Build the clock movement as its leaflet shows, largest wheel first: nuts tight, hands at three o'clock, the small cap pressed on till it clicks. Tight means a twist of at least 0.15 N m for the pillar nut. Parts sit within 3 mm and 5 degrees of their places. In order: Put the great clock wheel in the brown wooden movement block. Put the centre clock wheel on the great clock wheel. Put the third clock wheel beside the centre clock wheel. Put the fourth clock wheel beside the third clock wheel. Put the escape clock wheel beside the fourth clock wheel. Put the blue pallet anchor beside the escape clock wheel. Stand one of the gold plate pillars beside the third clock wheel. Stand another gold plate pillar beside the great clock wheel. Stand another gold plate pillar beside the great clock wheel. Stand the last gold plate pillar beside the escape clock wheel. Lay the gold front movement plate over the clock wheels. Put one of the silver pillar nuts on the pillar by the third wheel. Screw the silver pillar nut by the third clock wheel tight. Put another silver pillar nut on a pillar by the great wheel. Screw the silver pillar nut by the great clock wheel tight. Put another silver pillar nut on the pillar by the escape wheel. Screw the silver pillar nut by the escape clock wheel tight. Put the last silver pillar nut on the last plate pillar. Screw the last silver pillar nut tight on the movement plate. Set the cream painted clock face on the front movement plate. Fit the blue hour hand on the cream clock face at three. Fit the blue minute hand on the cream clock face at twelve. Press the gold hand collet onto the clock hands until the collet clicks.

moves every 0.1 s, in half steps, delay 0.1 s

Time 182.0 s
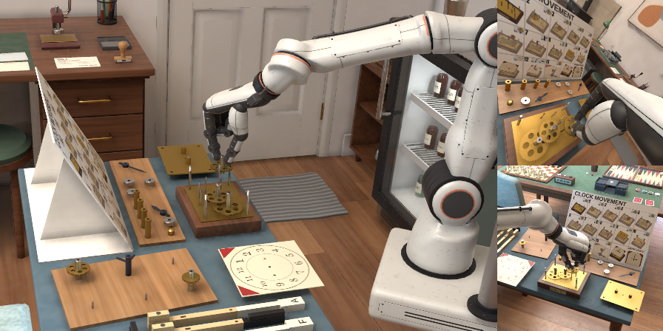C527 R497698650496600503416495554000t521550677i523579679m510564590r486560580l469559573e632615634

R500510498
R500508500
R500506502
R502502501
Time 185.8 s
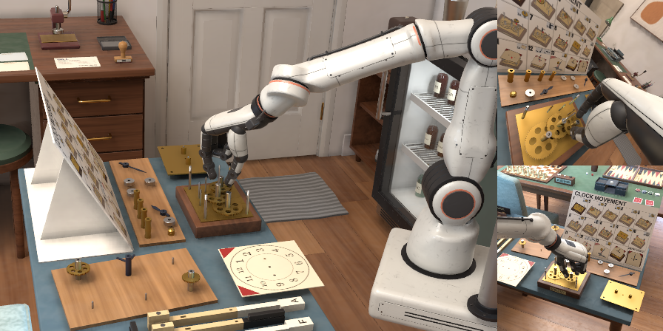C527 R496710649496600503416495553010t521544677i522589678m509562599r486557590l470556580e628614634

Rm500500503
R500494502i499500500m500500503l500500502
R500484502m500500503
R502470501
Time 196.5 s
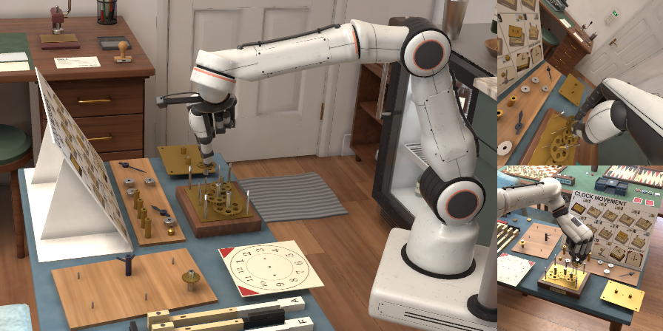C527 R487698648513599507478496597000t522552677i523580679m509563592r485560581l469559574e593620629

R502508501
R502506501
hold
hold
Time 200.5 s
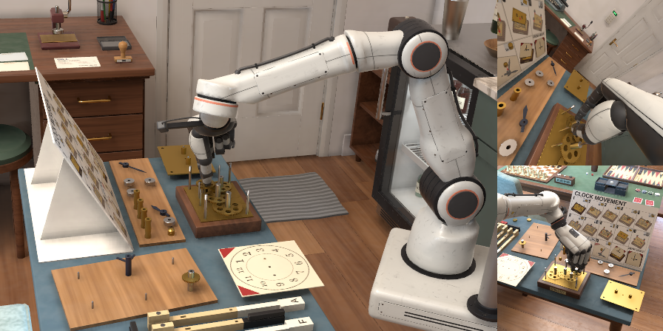C527 R488710648511599510478493597000t521551677i523580679m509563592r485560581l469559574e592621628

Rt500498500i500502500
Rt500497500i500503500
Rt500494500i499507500m500498504r500498503l500499502
Rt500496500m500497506r500498506l499500505
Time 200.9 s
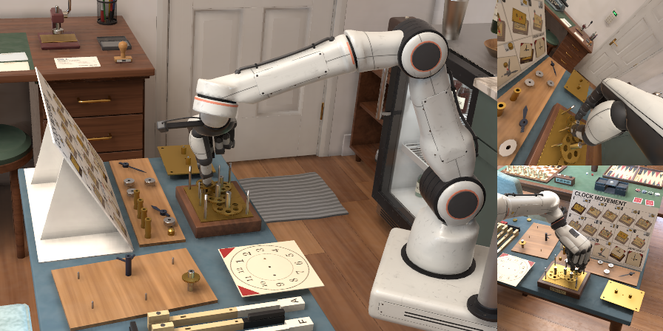C527 R488710648511599510478493597003t521548677i523582679m509563592r485560581l469559574e592621628

Rm500496506r500499505l501497507
Rm500501508r500500503l501499505
Rr500500503
Rm499502505r500500503l500500502
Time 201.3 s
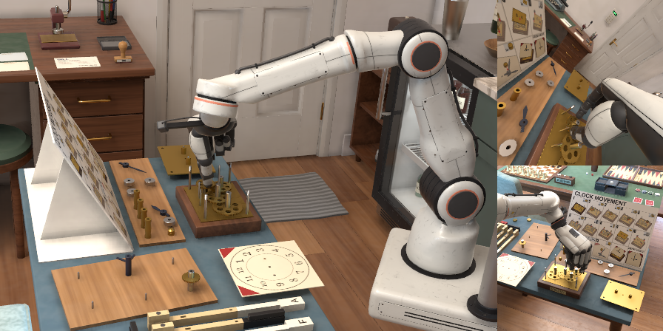C527 R488710648511599510478493597008t521544677i522588679m509559599r486558587l469557580e592621628

Rm499501503r500500503l500500502
Rr500500503l500500502
Rr500500503l501500502
Rl501499501
Rr500499502l501499501
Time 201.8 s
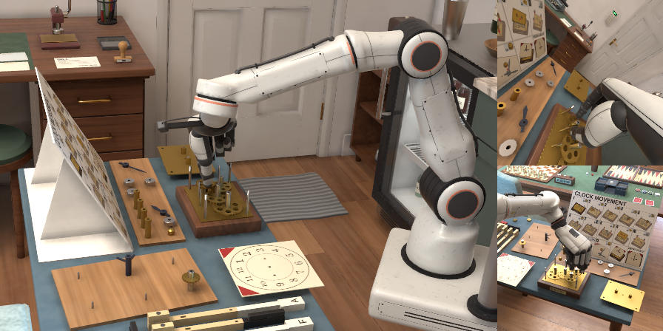C527 R488710648511599510478493597010t521544677i522588679m509562605r486558592l469556584e592621628

Rl501499501
hold
Rt500499500i499503500
Rt500486502i499518502
Rt500466503i499534503
Rt500451500i498550499
Rt501459497i500538496
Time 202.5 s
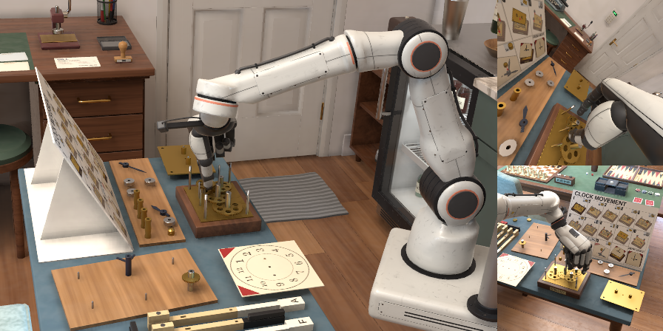C527 R488710648511599510478493597033t521530679i521606681m509562605r486557594l470555585e592621628

Rt501472495i501525495
hold
Rt500493498
Ri500501500
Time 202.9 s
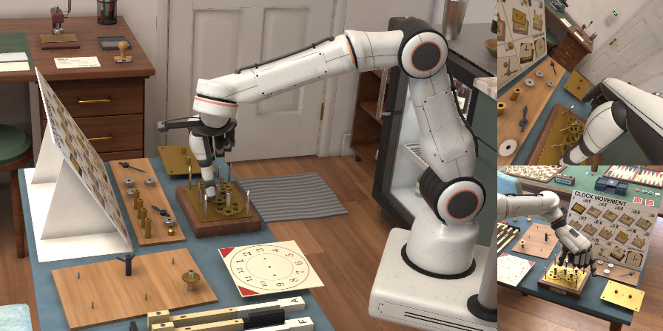C527 R488710648511599510478493597097t522487676i521647677m508562605r486557594l470555585e592621628

R502492501t500510501i500495501
R502484501t500516502i500490502
R502468501t500516501i500488501
R502454501t499512500i499493499
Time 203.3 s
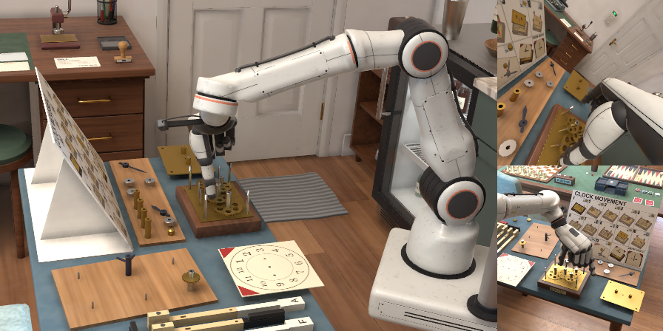C527 R488709648511599510478493597085t522494677i522638679m508562605r486557594l470555585e592621628

R502450485500496500500t499511500
R502458458500490500500t500513500i500495499
R503472429499484502500t500512500i500490500
R503482406499480504500t500510500i500489500
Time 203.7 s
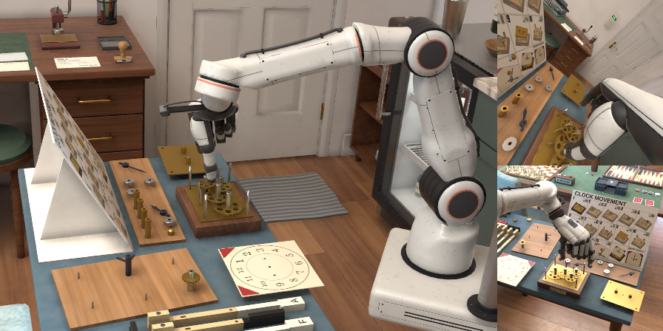C527 R488699644510599510475493596065t521510677i521630678m508562605r486557594l470555585e595620628

R503490396499476504500t500508497i500490500
R502496392497474503500t500508491i500490498
R502498394495472503500t500509485i500489492
R502502392495470503500t501506486i501488484
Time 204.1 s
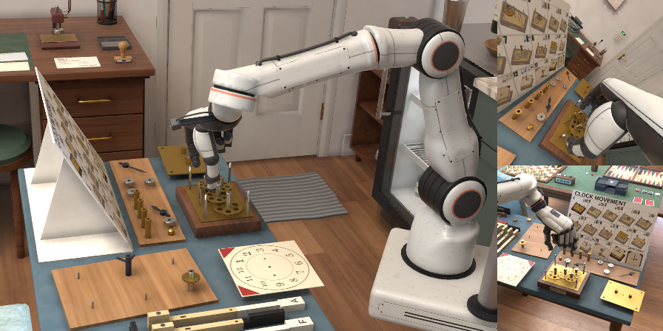C527 R487697622505599511459492591046t522523674i521617678m508562605r486557594l470555585e598619624

R504506392495468503500i502488481
R502510392495468503500t502507492i502490487
R503514396493470504500t502512494i502490494
R502518394493470504500t501512496i501491499
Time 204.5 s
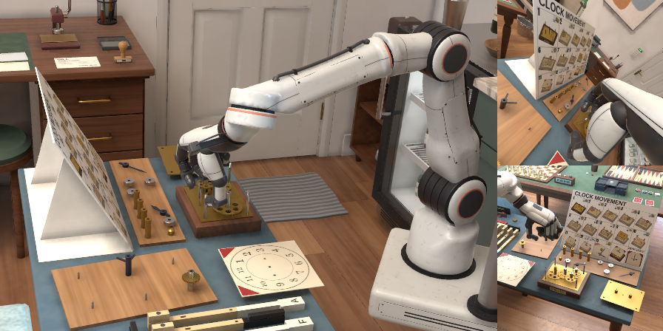C527 R487698598501599510439492579030t523530659i523600658m508562605r486557594l470555585e600619620

R501526397493470504500t501507498
R500534399493472504500i500495500
R502544409493474504500t500502500i501494500
R502552425495478503500t500501500
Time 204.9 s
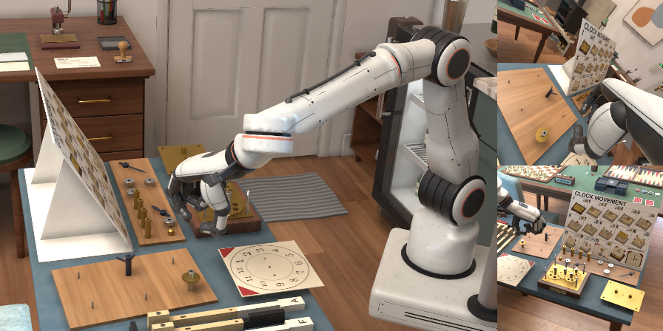C527 R487704575497600507424493564014t525541654i524592657m509562605r486557594l470555585e599621615

R500550452494486501500t500502500
R500540477494490501500t500503500
R501524496t500504500
Rt500500499i500498499l500500499
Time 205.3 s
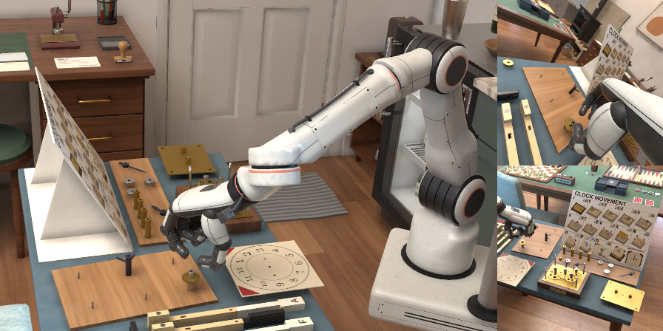C527 R487714563495600504416494554009t525544654i525587657m509562605r486557594l470555585e597622611

R500500502t500502499i500496498m500500496r500500496l500500497
Rt500499500i500499499m500500501r500500501l501500500
Rt500501501i500501500r500500501l500500501
Rt500501501
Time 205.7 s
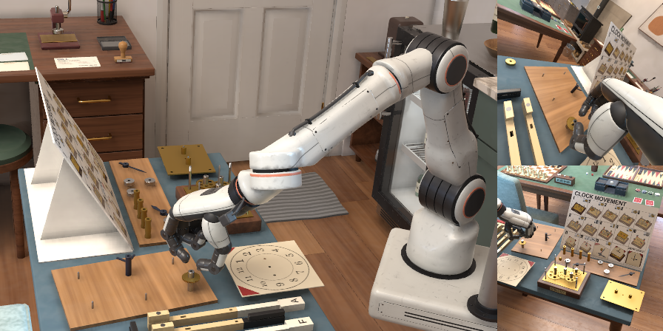C527 R487715563495600503416494554006t525546654i525585656m509562603r486557592l470555583e597622611

hold
R500504500
R500512498
R500520498
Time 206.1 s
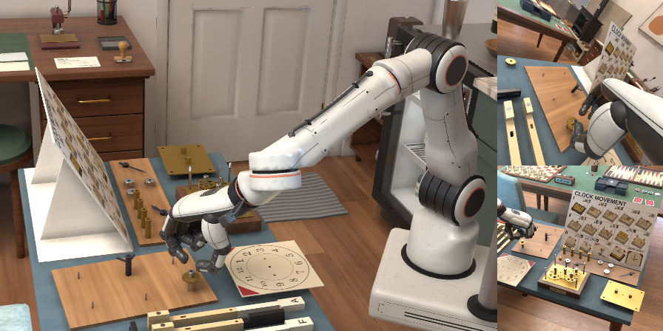C527 R487716563495600503416494554007t525547655i525587656m509562605r486557594l469555585e597622611

R500522500
R502520501
R502514501
hold
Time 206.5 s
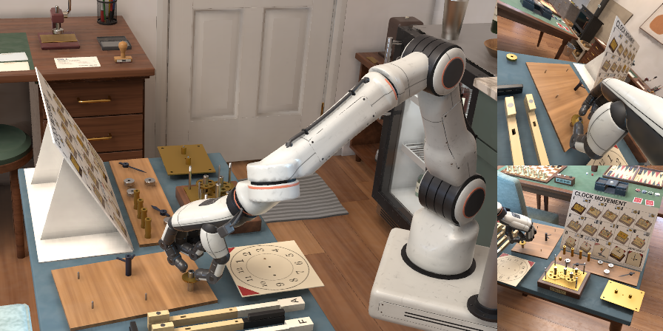C527 R487721563495600503416494554007t525547655i525587656m509562605r486557594l469555585e596623610

R500500502
hold
hold
R502500501
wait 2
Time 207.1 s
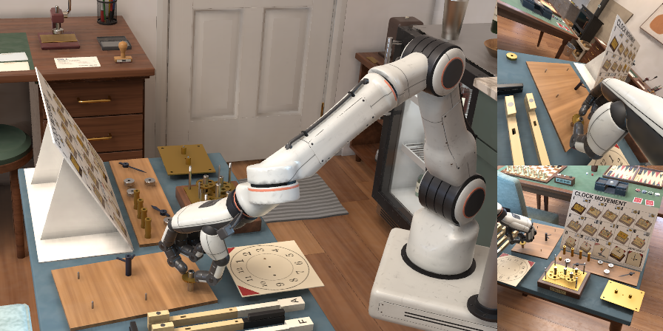C527 R487722563495600503416494554007t525547655i525587656m509562605r486557594l469555585e595623609

hold
R500500500
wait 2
R502500501
hold
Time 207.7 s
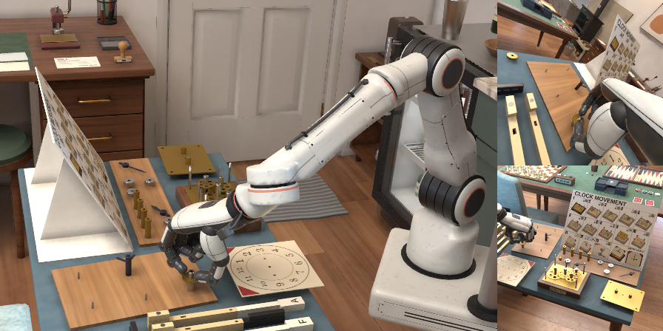C527 R487722563495600503416494554006t524547655i525587656m509562605r486557594l469555585e595623609

hold
hold
Ri499500500
R500498502
Rt499499500
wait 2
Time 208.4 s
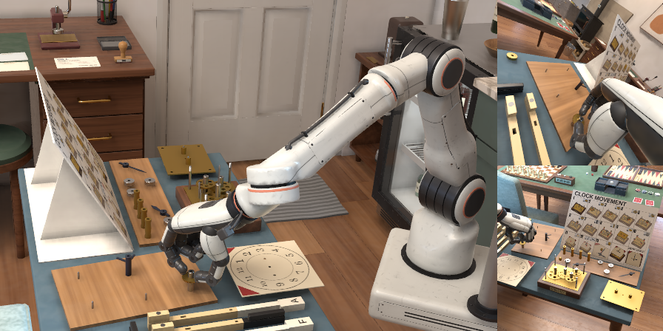C527 R487722563495600503416494554006t524547654i525587657m509562605r486557594l469555585e595623609

Rt500505500i500495500
R502498501
Ri501495500
Rt501503500i501495500
Ri501495500
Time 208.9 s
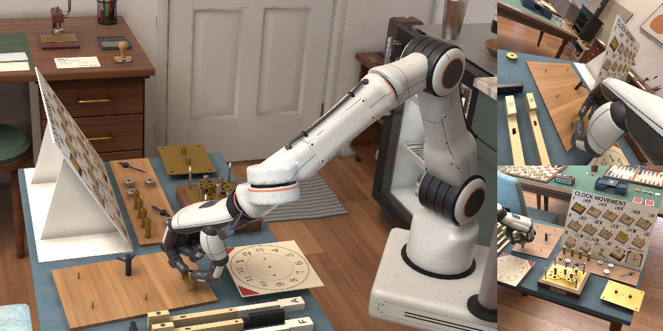C527 R487722563495600503416494554000t524551654i525584657m509562605r486557594l469555585e595623609

Rt500499500i500499499
Rt500501499i500498498m500500498r500500498l501500498
Rt500502498i500497497m500499495r500500496l501501496
Rt500501499i500498499r500500496
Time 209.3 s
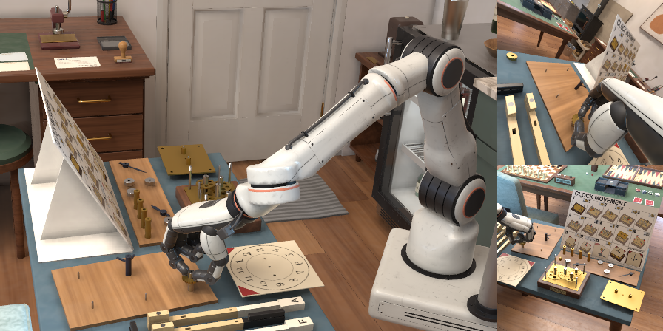C527 R487722563495600503416494554000t524551654i526582656m509562605r486557593l470555584e595623609

Rt500501499m500500495r500500496l501501496
Ri500499500m500500496r500501496l500501497
Rm500501497l500501497
Rm500501498r500502498
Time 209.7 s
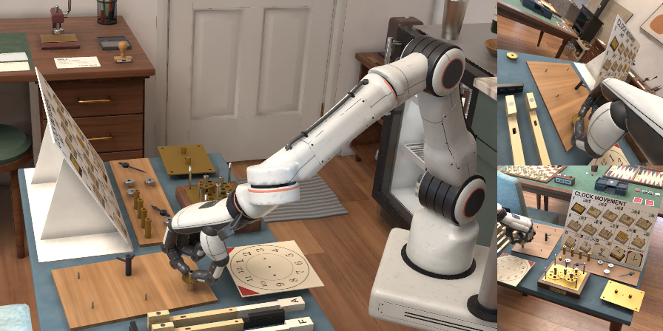C527 R487722563495600503416494554000t524551654i526581656m509561599r486557588l470557579e595623609

hold
hold
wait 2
R500494502
R500490502
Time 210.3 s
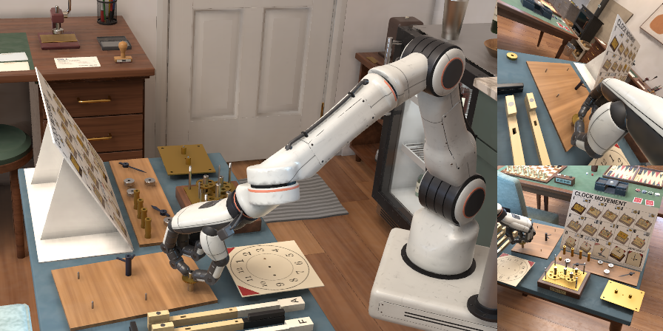C527 R487722563495600503416494554000t524551654i526581656m509562597r486559586l470557578e595623609

R502484501
R502480501
R502476501
R502476501
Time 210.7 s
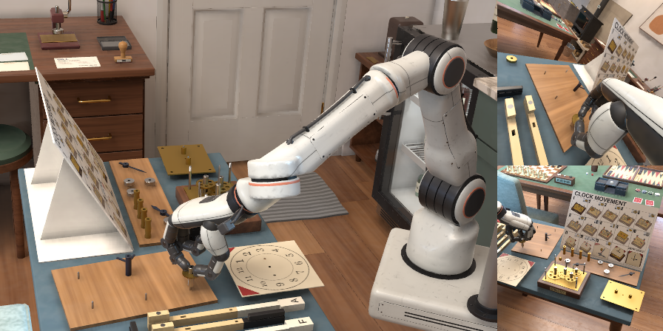C527 R487719563495600503416494554000t524551654i526581656m509562597r486559586l469557578e596623610

R502484501t501502499i500498499m500500499r500500499
Rt501503499m500500498r500500498l500500499
Ri501497499m500500497r499501497l500500498
Rt501504499m500501496r499501497l500501497
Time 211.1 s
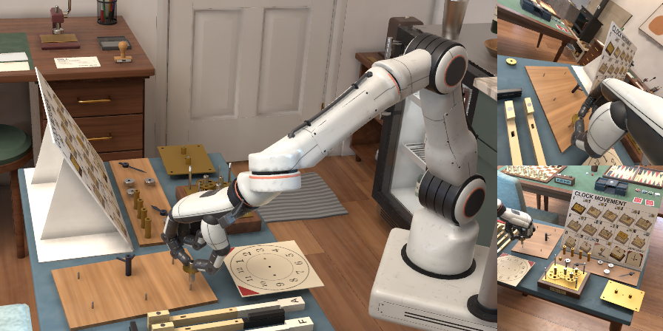C527 R487716563495600503416494554000t524552654i526581656m509562595r486559585l469557577e597622610

R500496502m500501496r500501497l501501497
R501486504i500496499m500501497r500501497
R500474508m500501497l500501498
R499454529r499501498
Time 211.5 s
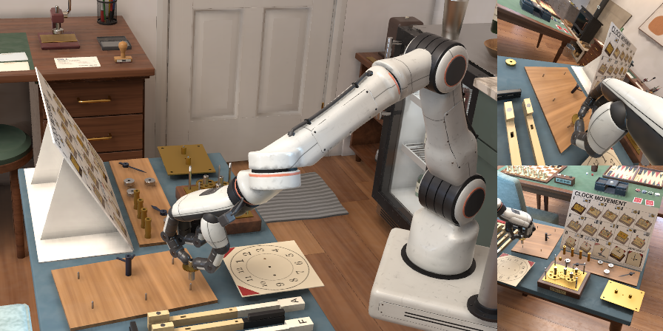C527 R487715563495600503416494554000t525552654i526580657m509564591r486560581l469558574e597622611

R500442556t500504499i501496498
R500444582t500503499i501497498m500500501r500501500
R500454599m500499502r500500501l501499501
R499466605t501504498i501496498
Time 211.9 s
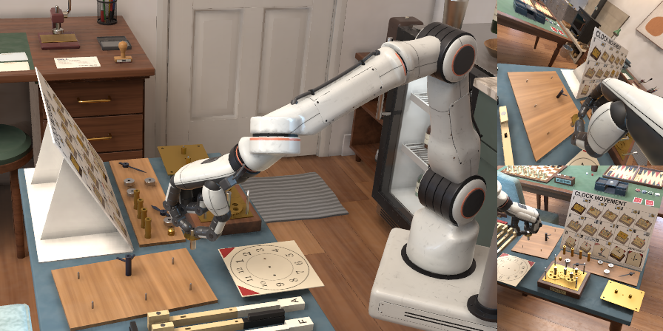C527 R486704576495600503416494554000t524552654i526580657m509564590r486561580l469559573e602619618

R499472610m500499500l501500500
R499480610m500500499r500501499
R499486610
R498490614m500501499r500501498
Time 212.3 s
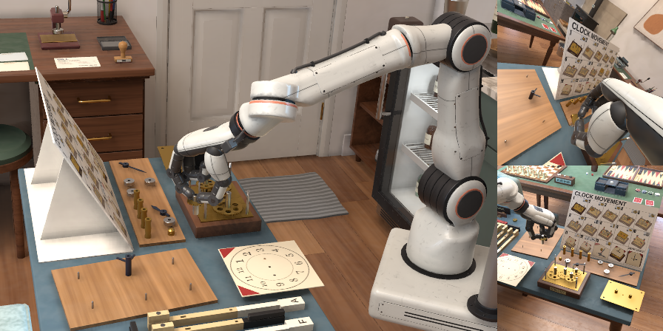C527 R485699600495600502416495554000t525552654i526580657m509563590r486561581l469559573e611616627

R497494612
R499498612
R499502612
R499508603
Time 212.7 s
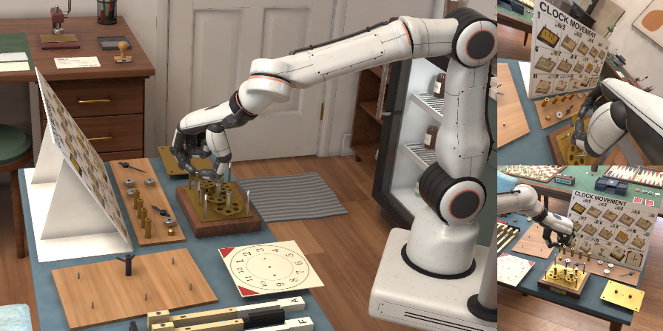C527 R485698625495600502416495554000t525552654i526580657m509564590r486561580l469559573e617615632

R499514589
R500516560
R501514531
R501508512
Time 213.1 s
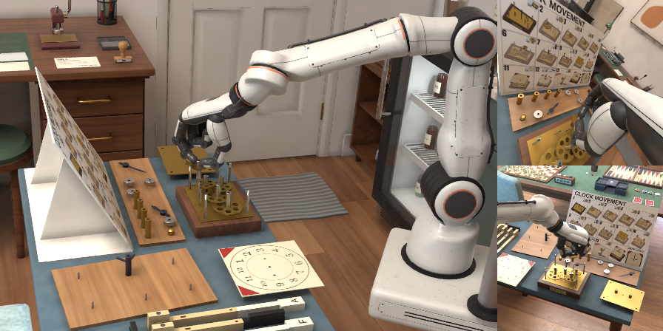C527 R484701641495600502416495554000t525552654i526580657m509564590r486561580l469559573e619615633

hold
Rt500503499i500497499r500500501
Rt500502500i500498500m500499503r500499502l501499502
Ri500498499m500499504r500498504l501499503
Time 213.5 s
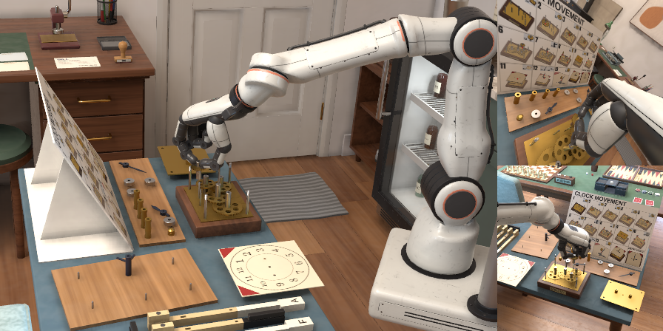C527 R484702642495600503416494554000t525552654i526580657m509564590r486561580l469559573e619615633

Rm500499505l501499504
R502500500m500499504r500499503l501499503
hold
hold
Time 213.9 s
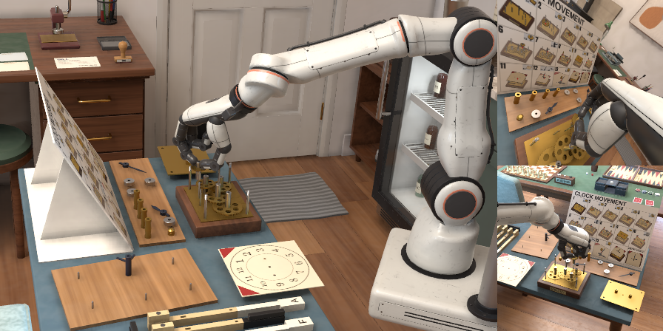C527 R484702642495600503416494554000t524552655i526581657m509562595r486559585l470558577e618615633

hold
R504500501498500500500
R507500502496500501500
R507504504496500501500
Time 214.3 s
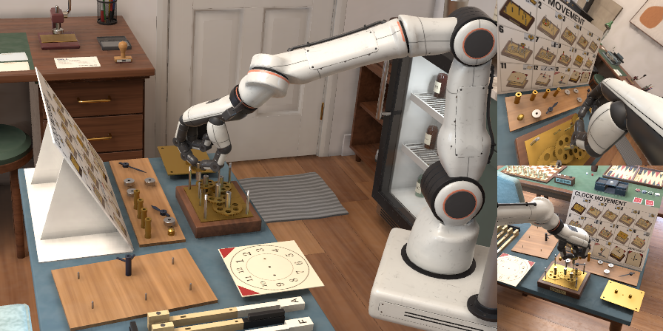C527 R485703642495600502416494554000t524552655i526581657m509562596r486559585l470557577e619615633

R505506503497500503500
R502508501
R502506501
hold
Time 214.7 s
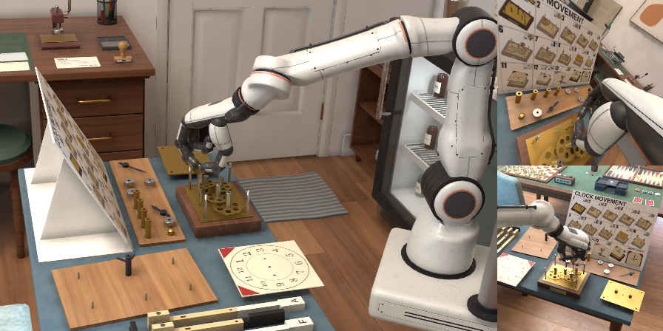C527 R485704642493600500416494554000t524552655i526581657m509562596r486559585l470557577e620615634

hold
Ri500497499
Rt500504498m500501499r500500499l500500499
Ri501496498m500501498r500501498l500501498
R502502501t501505498m500501496r499501497l500501497
R502504501m500501496r499501497l500501497
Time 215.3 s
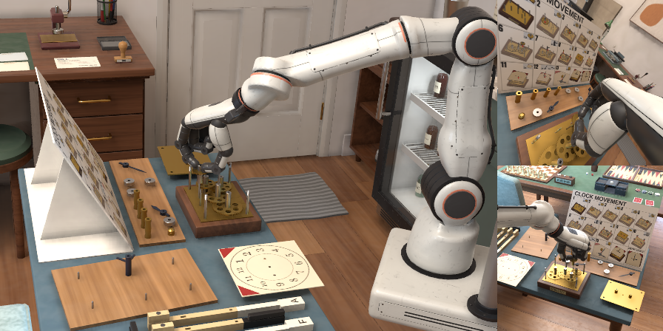C527 R485704642493600501416494554000t525552654i526581657m509563595r486559584l469557576e620615633

Ri500496498m500501496r499501497
Rl500501498
hold
hold
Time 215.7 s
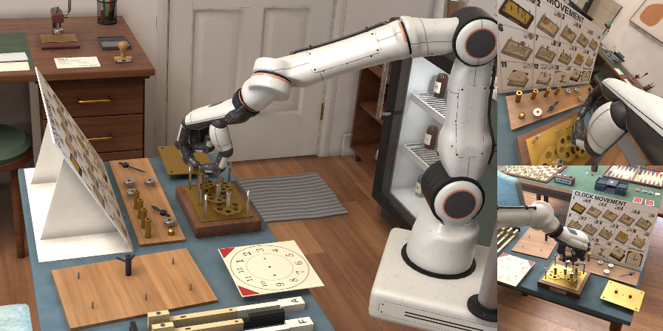C527 R485705642493600501416494554000t525552654i526580656m509564590r485560580l469559573e620615634

R500500502m500500499r500501499
R500496502
R500492502
R502490501
hold
Rt500503499i501497499m500500501
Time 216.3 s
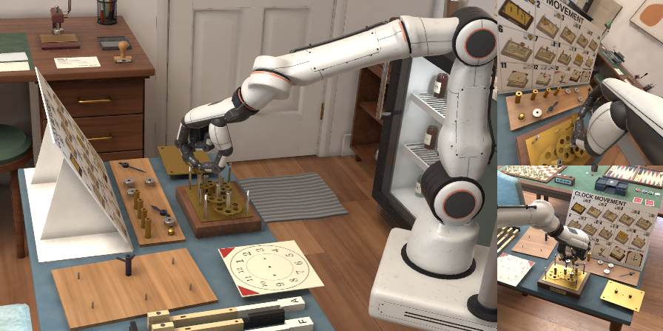C527 R485704642493600501416494554000t525552654i526580657m509564589r485561580l468559572e620615634

Rt499502499i500498499m500499503r500499502l501499502
Rm500499505r500499504l501498503
Rt500502499m500499505r500498504l501498504
R500500502m500499504r500499503l501499503
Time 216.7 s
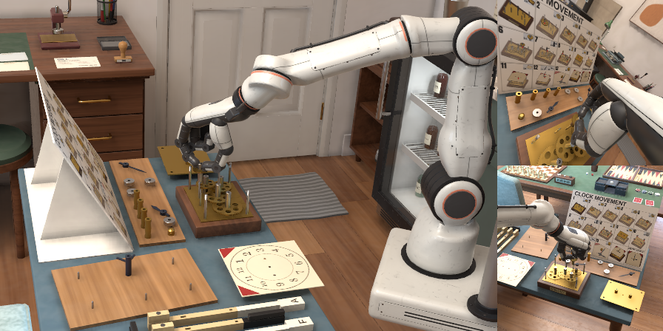C527 R485703642493600501416494554000t524552654i526581657m509563592r486560582l469558574e620615634

R501502504
R501504504
R500506502
R500506502
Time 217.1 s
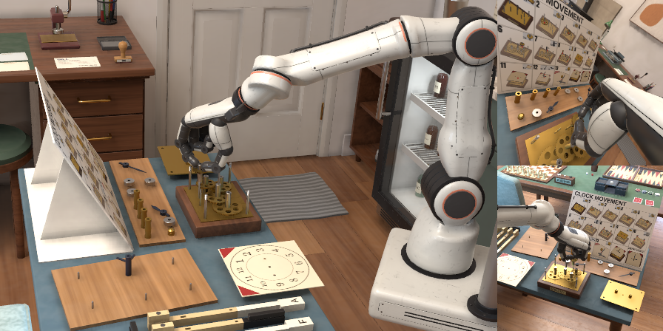C527 R485704642493600500416494554000t525552654i526581657m509562595r486559585l469557577e620615634

R502506501t500503499i501496499
Rt500504498m500501499r500500499l501501499
Ri501496498m500501497r500501498l501501498
Rt499505498i500496498r500501497l500501497
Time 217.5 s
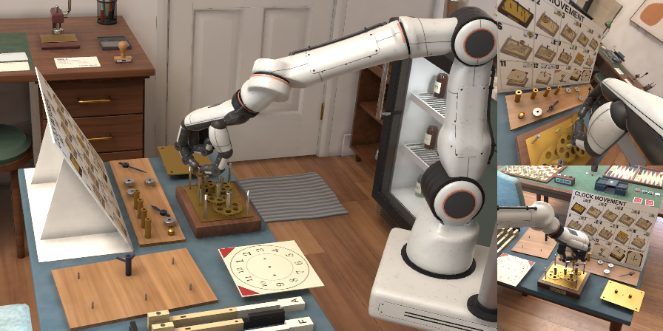C527 R485705642494600501416494555000t525552654i526580657m509562595r486559585l469557577e619615633

Rm500501496r500501497l500501497
R500500502r500501497
R500510502i501496498m500501497
R502520501
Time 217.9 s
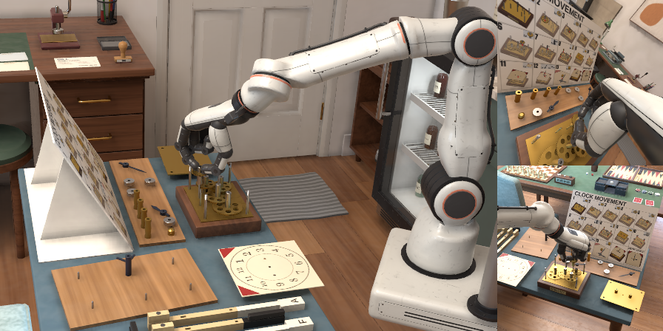C527 R485705642493600501416494555000t525552654i526580657m509564591r486560581l469559573e619615633

R502530501
R500534502
R502532501
R502528501
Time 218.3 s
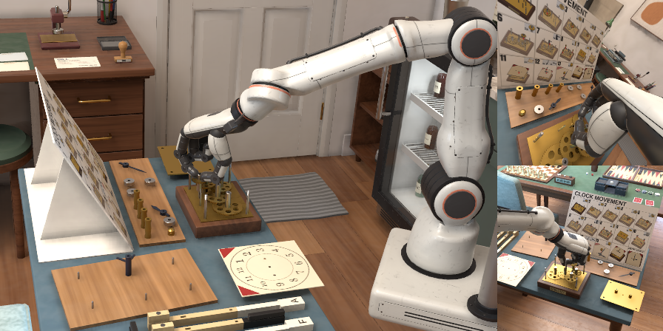C527 R485710642493600501416494554000t525552654i526580657m509564589r486560580l469559573e617615633

hold
R502506501
hold
hold
R502502501
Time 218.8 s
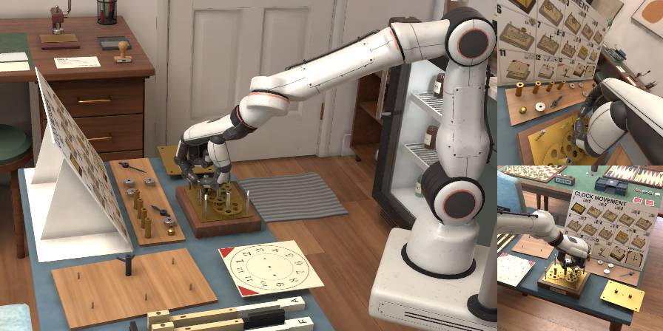C527 R485714642494600500417494555000t525553654i526580657m509564589r486560580l469559573e616615633

R502500501
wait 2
Rt500502499i500498499
Rt499500500i500499500
Rt500499500i500501500
Rt500498500i500502500
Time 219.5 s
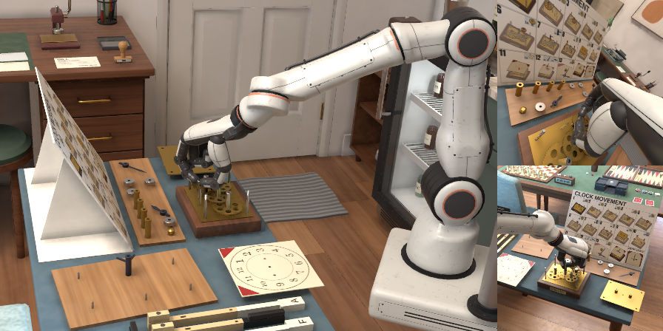C527 R485714642494600501417494555000t525552654i526581657m509564589r486560580l469559573e616615633

Rt500497500i500502500
R502500501500500500500t500497500i500503500
Rt499494501i500505500m500498506r500499502l500499502
Rt498494501i499504500m500499508r500495505l501496505
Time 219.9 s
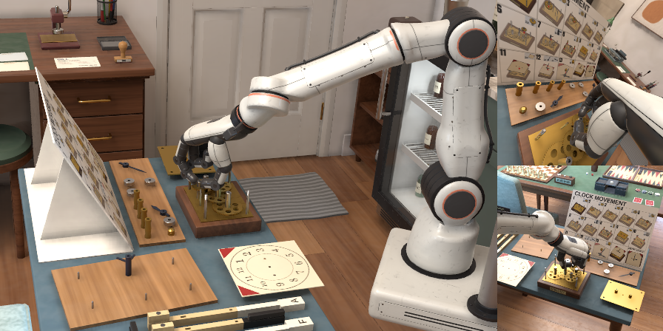C527 R485714642494600500416495555002t526550654i526583657m509564589r486560580l469559573e616615633

Rt498494501m500499508r500497509l501497507
Rt498495500m499500509r500500506l501499504
Rm499499508r500499505l501500503
Rm500499505r500500503l501500502
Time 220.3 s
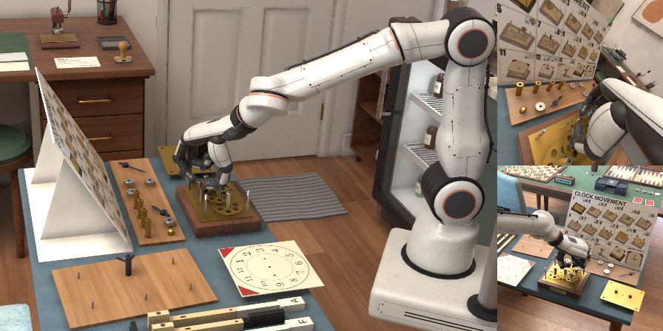C527 R485714642494600501416495555009t525544654i525587657m509562599r486557588l469556579e616615633

Rt498499501m500500503r500500503l500500502
Rr500500503l500500503
Rt498500501m500501502r500500503
R502498501l501500503
R502494501t498501500
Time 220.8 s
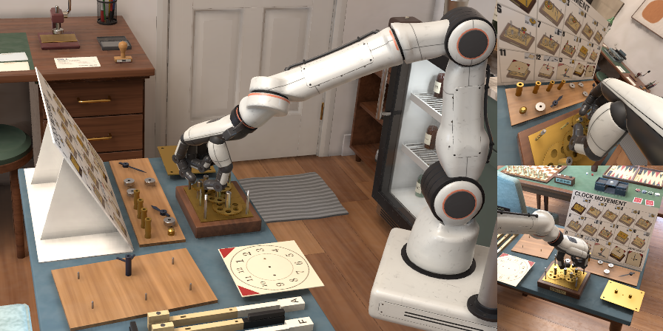C527 R485714642494600501417495555010t525543655i525588657m509561605r486557593l470555583e616615633

R500486502
R500478502t498501500
R498470490500494500500t500502500
R489460472502486500500t501502500
